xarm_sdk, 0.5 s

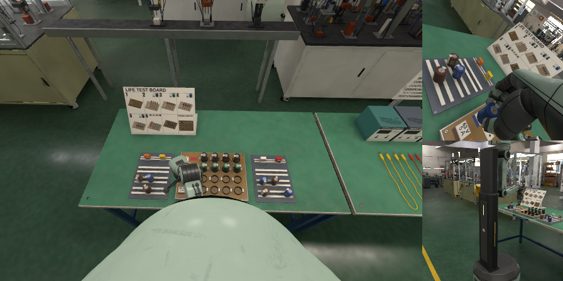R 482 154 135, 0 0 -100, 87 49 0, 25, tips 19 33 148, 31 78 150, 7 77 149, -14 52 67. Base. Head 0 55. Camera 102 0 978, 57 0 -82, 0 -100 0
arm.set_servo_cartesian([482.4, 154.1, 135.2, -179.8, -0.2, 119.5])
arm.set_gripper_position(187)
arm.move_thumb(19.0, 33.1, 148.0)
arm.move_index(30.9, 77.6, 149.8)
arm.move_middle(7.2, 77.5, 149.2)
arm.move_ring(-13.7, 51.6, 67.3)
base.move(0.0, 0.0, 0.0)
head.move(0.0, 55.0)

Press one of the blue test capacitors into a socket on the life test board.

arm.set_servo_cartesian([488.0, 132.4, 136.2, -180.1, -0.1, 139.5])
arm.set_gripper_position(78)
arm.move_thumb(22.2, 61.4, 138.3)
arm.move_index(28.6, 62.3, 144.7)
arm.move_middle(6.9, 63.6, 143.4)
arm.move_ring(-13.7, 52.3, 67.7)
